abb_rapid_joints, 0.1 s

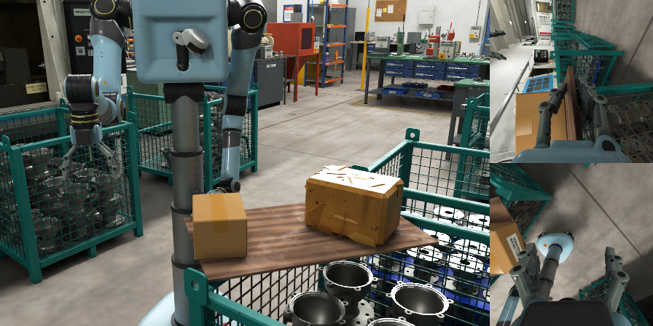R joints 29 0 86 0 -115 0, 515 -240 1100, 0 0 -100, 0 -100 0, 104. L joints -19 -9 47 131 -53 -75, 240 18 838, 78 -60 -20, -15 12 -98, 17. Torso joints 703. Camera 1625 12 1489, -94 12 -31, 13 99 0
T_ROB_R: MoveAbsJ [29.5,-0.1,85.7,-0.1,-115.1,0.0], vmax, fine, tool0;
T_ROB_R: g_MoveTo 104.0;
T_ROB_L: MoveAbsJ [-18.8,-8.5,46.8,131.2,-53.3,-75.0], vmax, fine, tool0;
T_ROB_L: g_MoveTo 17.5;
Set_torso [703.0];

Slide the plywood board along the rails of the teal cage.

T_ROB_R: MoveAbsJ [29.5,-0.2,85.6,-0.2,-115.1,0.0], vmax, fine, tool0;
T_ROB_L: MoveAbsJ [-18.7,-8.3,46.9,130.3,-53.3,-74.0], vmax, fine, tool0;
T_ROB_L: g_MoveTo 40.2;
